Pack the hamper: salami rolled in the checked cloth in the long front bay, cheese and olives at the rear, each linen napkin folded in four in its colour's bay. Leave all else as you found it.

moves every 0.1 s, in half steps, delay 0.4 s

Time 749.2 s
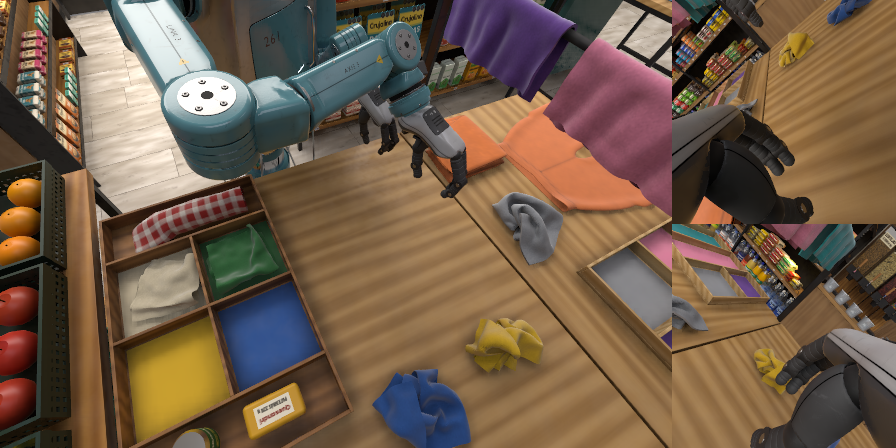C557 R549608339512599487568483429050t515515625i521579626m505580626e468563317 L529635391506600494429509570035t515479624i521428625m504428625e495629470

hold
hold
hold
R492502489500502500500
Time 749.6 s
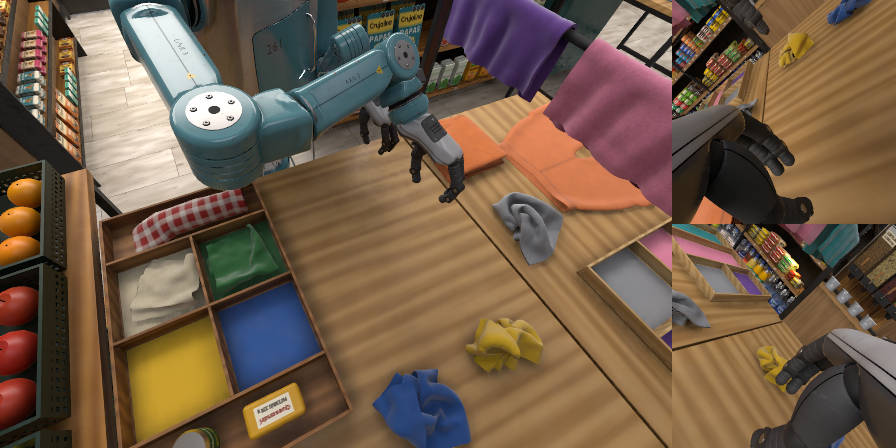C557 R549611339512599487568483429050t515515625i521579626m505580626e469566317 L529635391506600494429509570035t515479624i521428625m504428625e496632468

R484504474500506500500
R475508457501508502500
R468510447503510501500
R465512442503512501500
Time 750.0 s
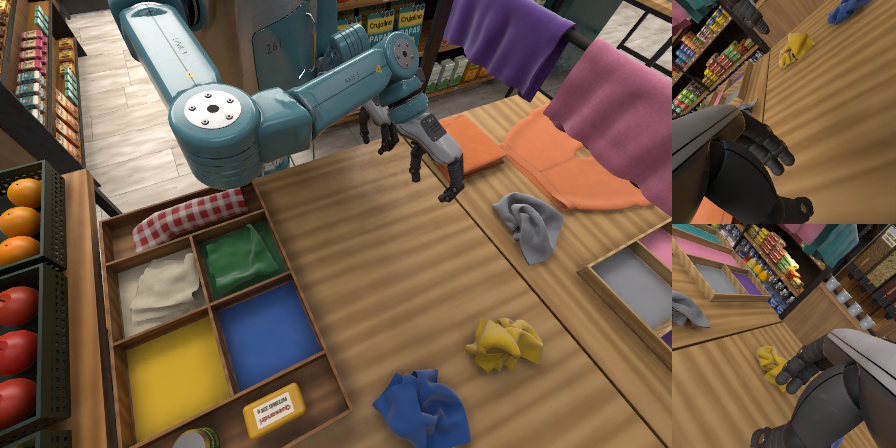C557 R548611339512599487568483429050t515515625i521579626m505580626e468566316 L529635391506600494429509570035t515479624i521428625m504428625e496632468

R467510441501514502500
R468512442501512502500e459496483
R468512442500512500500e458496484
R469512440500512500500e459498485
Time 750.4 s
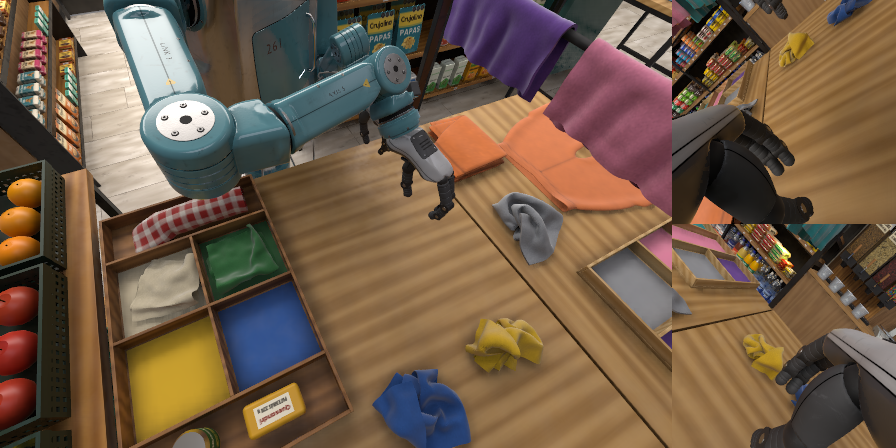C557 R542613328510599488562484423050t515515625i521579626m505580626e460567312 L529635391506600494429509570035t515479624i521428625m504428625e496632468

R469512440503512501500
R469514440503512501500
R471514441500514500500
R471514441500514500500
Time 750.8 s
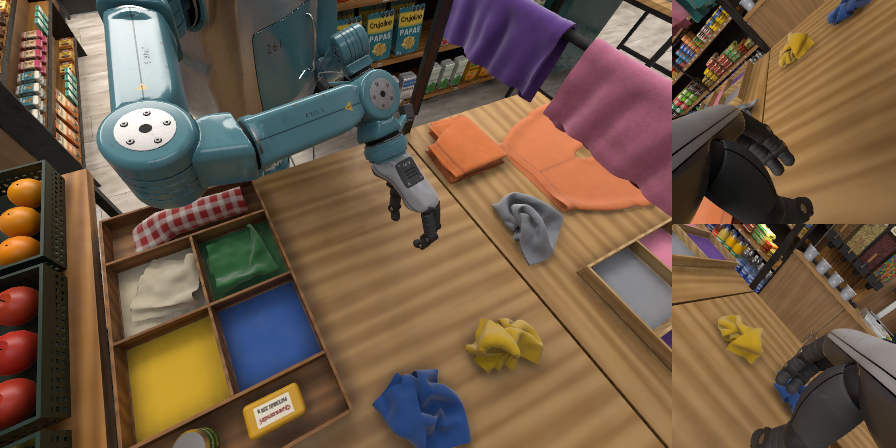C557 R535615315508599487555485418050t515515625i521579626m505580626e451567309 L529635391506600494429509570035t515479624i521428625m504428625e496632468

R473514440500514500500
R473516440500514500500
R473516440500514500500e478498498
R473516440500516500500e483494498
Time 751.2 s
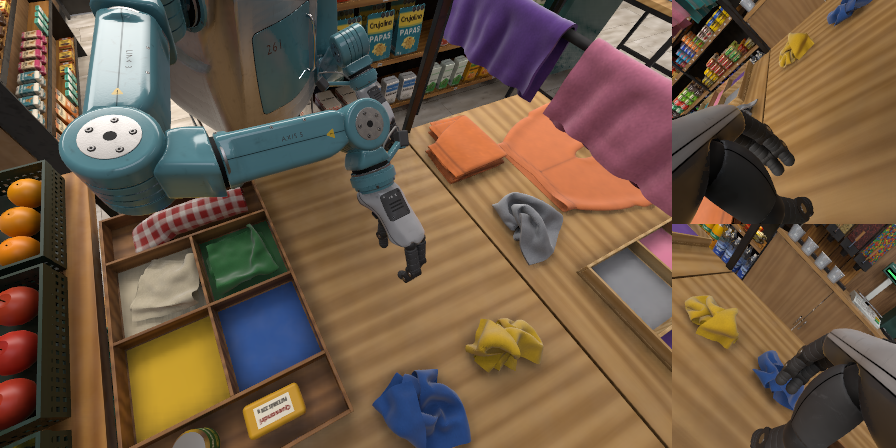C557 R528618302507599488547486413050t515515625i521579626m505580626e443567307 L529634391506600494429509570035t515479624i521428625m504428625e496632468

R475518439500516500500
R475520439498516501500
R476518440498514501500
R480514452500512500500
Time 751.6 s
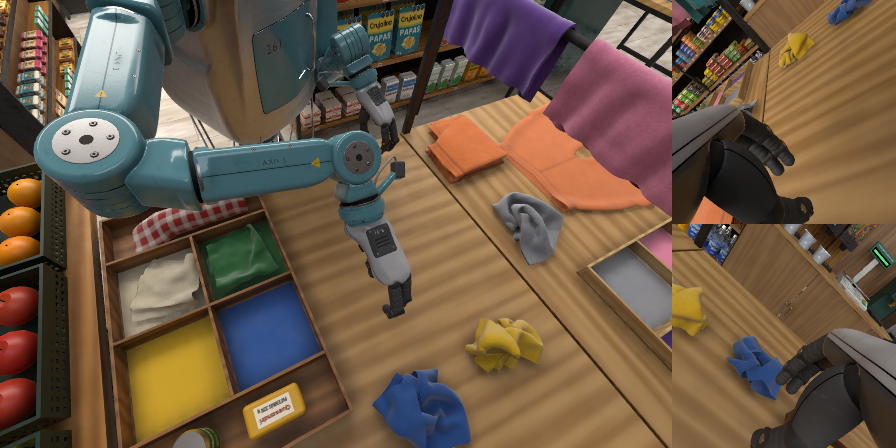C557 R523621291506599488538487409050t515515625i521579626m505580626e439568306 L529634391506600494429509570035t515479624i521428625m504428625e496632468

R487510466500508500500
R493506481
hold
R500500500
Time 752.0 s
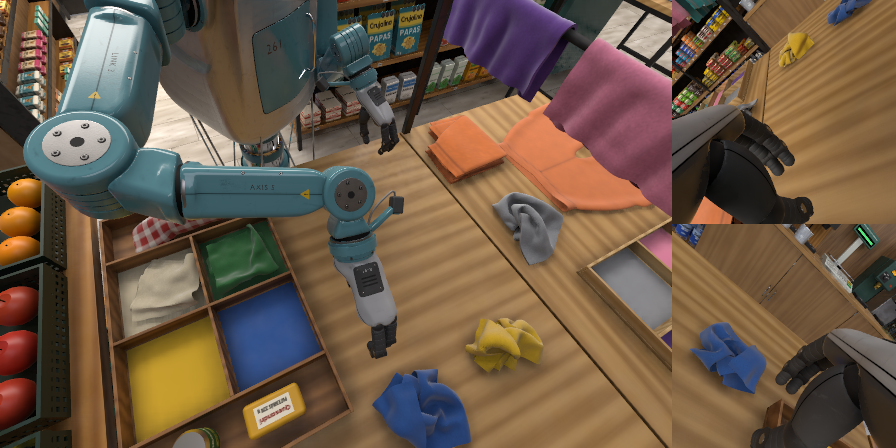C557 R517625277504599487527487405050t515515625i521579626m505580626e436568306 L529635391506600494429509570035t515479624i521428625m504428625e496632468

hold
hold
hold
R504508498495500498500t500504500i500497500m500497500
R509516495489498497500t500506500i500495500m500494500
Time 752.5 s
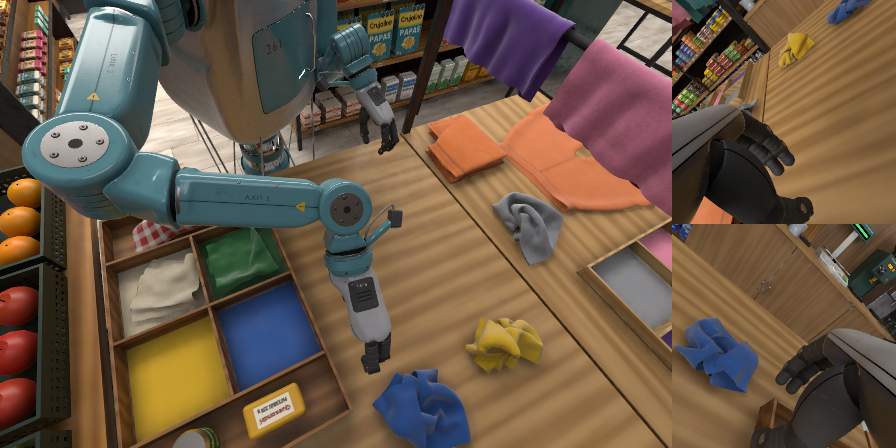C557 R516626275503599487526486404050t515515625i521579626m505580626e436569306 L529635391506600494429509570035t515479624i521428625m504428625e496632468

R511524492483496493500i500495500
R515530490477494491500t500504499m500498499
R517534489476494492500t501512498i500492499m500496499
R517534489476494492500t500499500i500499500m500499500
R517534489476494492500t500497500
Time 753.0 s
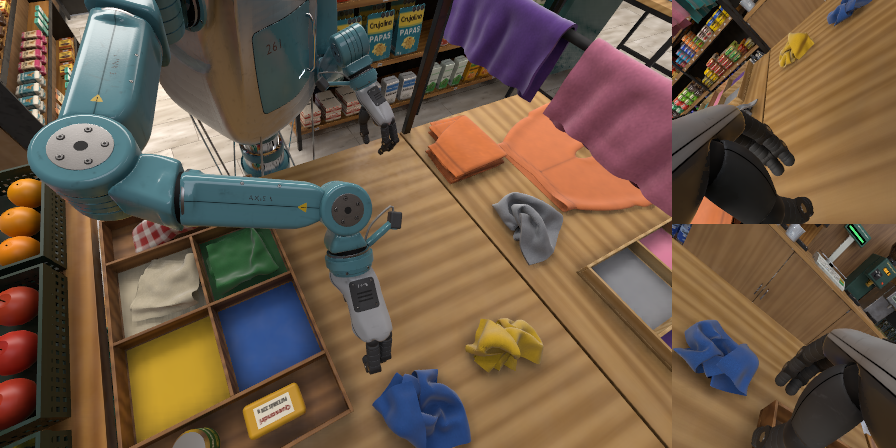C557 R518628274505598481526481405042t515519625i521576626m505576626e436571307 L529635391506600494429509570035t515479624i521428625m504428625e496632468

R517534489475494491500
R516536487475494491500t500498500e519526510
R517534489477492491500
R514528493481494494500
